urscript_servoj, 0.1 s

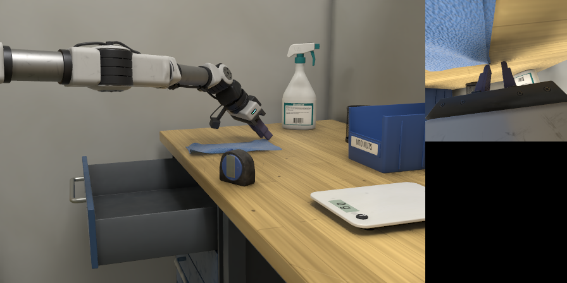R joints -8 86 -98 33 -111 46 -138, 1026 335 206, 66 16 -73, -21 98 2, 24. Torso joints 640. Camera 514 -952 476, 26 94 -21, 96 -27 -2
servoj([-0.1467, 1.5031, -1.7183, 0.5847, -1.9455, 0.8043, -2.4015])
rq_move(200)
set_torso([0.640])

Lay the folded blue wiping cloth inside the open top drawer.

servoj([-0.1390, 1.5114, -1.7208, 0.6051, -1.9497, 0.8123, -2.3870])
rq_move(193)
